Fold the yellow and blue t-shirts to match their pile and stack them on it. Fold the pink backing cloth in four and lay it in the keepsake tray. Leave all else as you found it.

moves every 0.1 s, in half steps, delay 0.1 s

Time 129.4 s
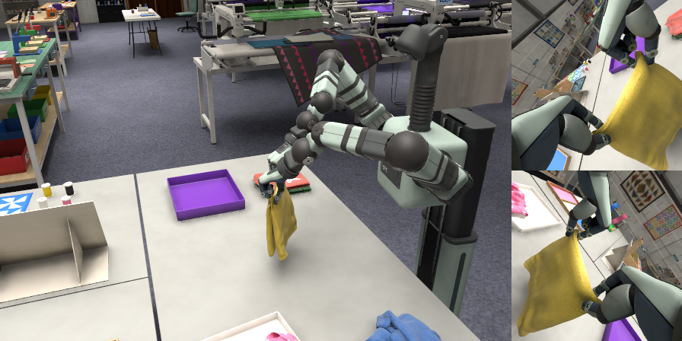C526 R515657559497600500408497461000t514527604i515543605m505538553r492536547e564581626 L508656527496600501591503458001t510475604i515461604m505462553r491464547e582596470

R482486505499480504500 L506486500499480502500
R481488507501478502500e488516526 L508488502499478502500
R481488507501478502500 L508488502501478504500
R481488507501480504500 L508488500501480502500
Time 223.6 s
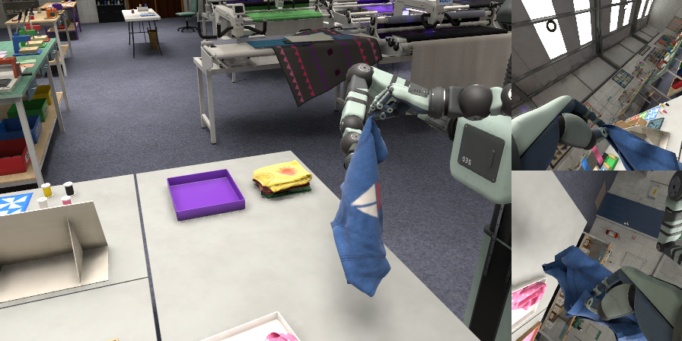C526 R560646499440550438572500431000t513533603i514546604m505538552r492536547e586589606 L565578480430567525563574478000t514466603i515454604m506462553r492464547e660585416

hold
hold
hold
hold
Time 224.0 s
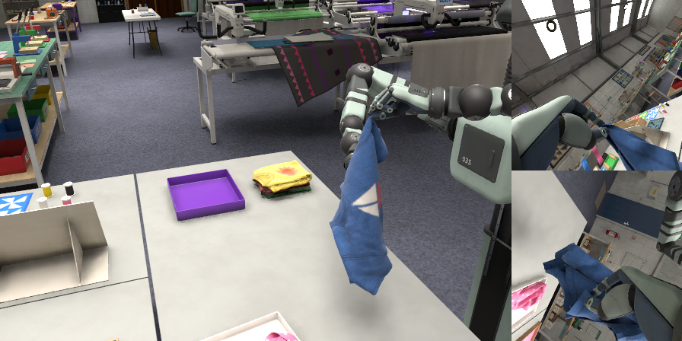C526 R560646499440550438572500431000t513533603i514546604m505538552r492536547e586589606 L565578480430567525563574478000t514466603i515454604m506462553r492464547e660585416

hold
hold
hold
hold
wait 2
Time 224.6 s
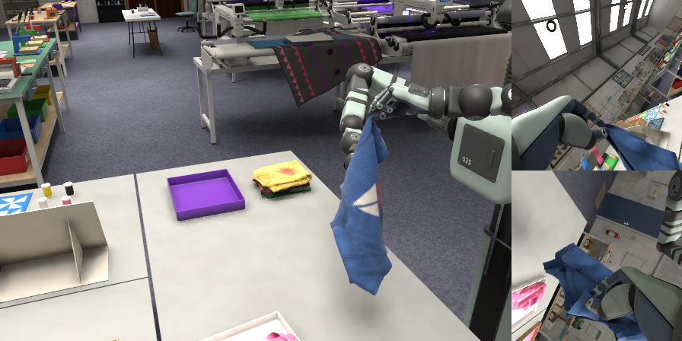C526 R560646499440550438572500431000t513533603i514546604m505538552r492536547e586589606 L565578480430567525563574478000t514466603i515454604m506462553r492464547e660585416

hold
hold
hold
hold
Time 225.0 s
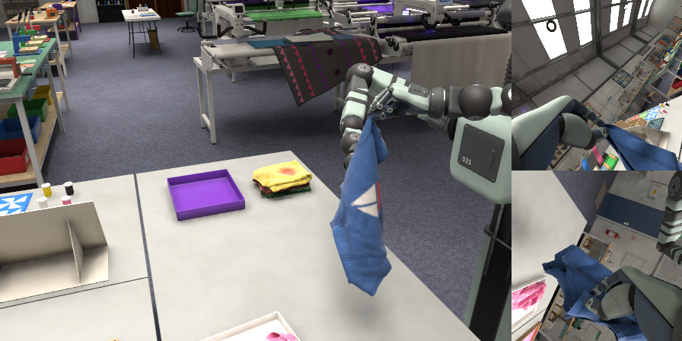C526 R560646499440550438572500431000t513533603i514546604m505538552r492536547e586589606 L565578480430567525563574478000t514466603i515454604m506462553r492464547e660585416

hold
hold
hold
hold
hold
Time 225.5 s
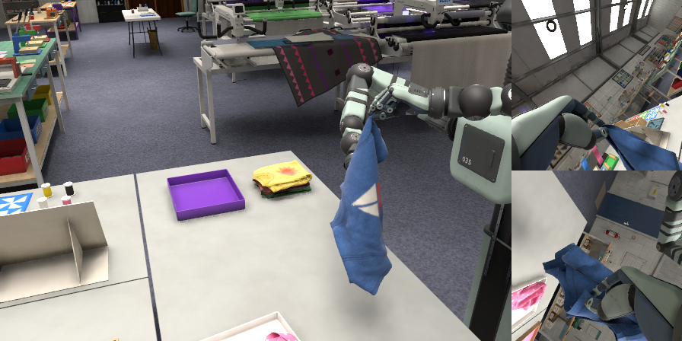C526 R560646499440550438572500431000t513533603i514546604m505538552r492536547e586589606 L565578480430567525563574478000t514466603i515454604m506462553r492464547e660585416

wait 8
R497486524496506493500e508510528 L506510495499502498500
R490474547492510485500 L507520490497504495500
R486470554491512483500 L507524492496504493500
R486470552491512483500 L507524492496504493500
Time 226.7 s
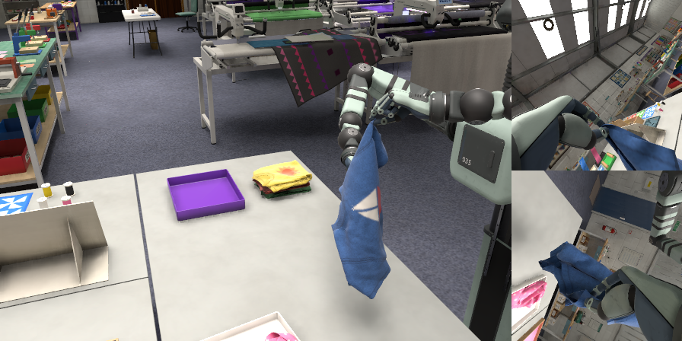C526 R558643505440552439568493427000t513533603i514546604m505538552r492536547e588590612 L565581478432569526564572476000t514466603i515454604m506462553r492464547e661587415

R487470548493512483500 L505524489498504493500
R487468542493512483500 L505526489498504493500
R488466538491512483500 L505528489497504495500
R489466536491512483500 L505530491495504494500
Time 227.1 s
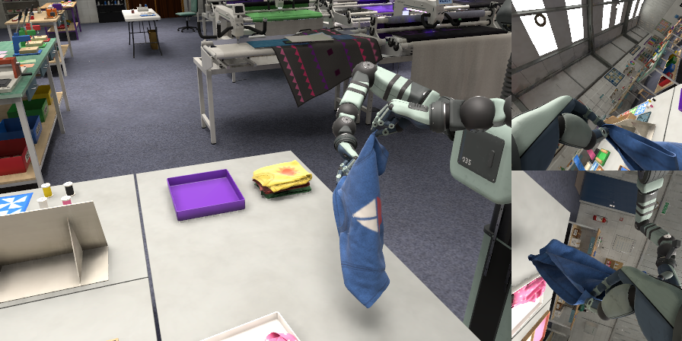C526 R555636515442556441559479422000t513533603i514546604m505538552r492536547e594591622 L566587476437573526568568472000t514466603i515454604m506462553r492464547e663589413

R490466533493512483500 L505532491496502493500
R492462527493514483500 L504532493498504493500
R494460525491514481500 L506534495498504493500
R495458524491514481500 L506536494496504493500
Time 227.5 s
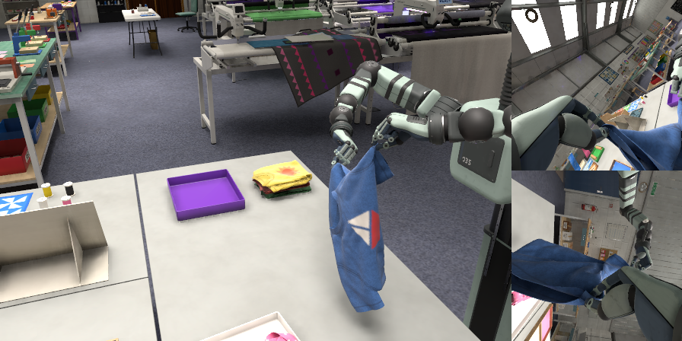C526 R552629522444561443548467418000t513533603i514546604m505538552r492536547e599592629 L567594474441577526570564469000t514466603i515454604m506462553r492464547e664591412

R494456521489514480500 L506538494494506492500
R494456521489514480500 L507540496496506493500
R494454519491514481500 L507540496497506491500
R493452517491514481500 L507540496497506491500
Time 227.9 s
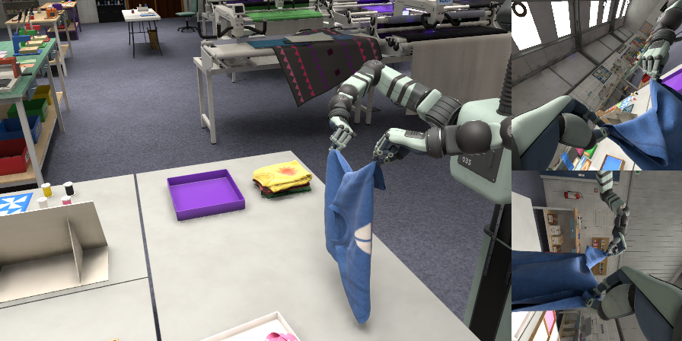C526 R550620527448565444533455417000t512533603i514546604m505538552r492536547e603592633 L568604473447581526572559464000t514466603i515454604m506462553r492464547e665594411

R494452513489514480500 L506540495496504493500
R495454509489514480500 L506542495496504493500
R496454507491514481500 L507538498496506493500
R496456505491514481500 L506534502496506493500e490514499
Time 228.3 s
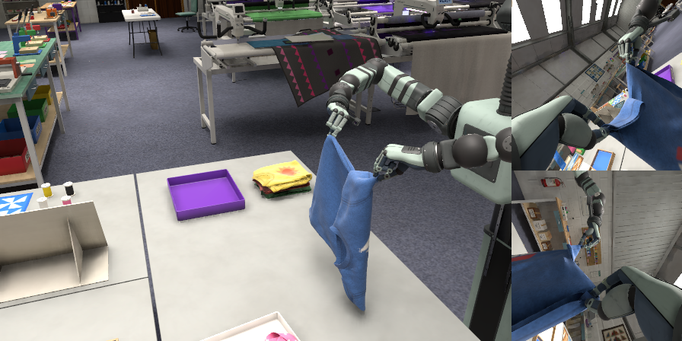C526 R549610530453569445516445418000t512533603i514546604m505538552r492536547e606591635 L569613472454585525575553460000t514466603i515454604m506462553r492464547e665596410

R500456500491514483500 L503536505496506493500
R501458498491514483500 L501536509495506494500
R501460496492512485500 L500534513495506494500
R500460494492512485500e495488490 L499532518497504495500
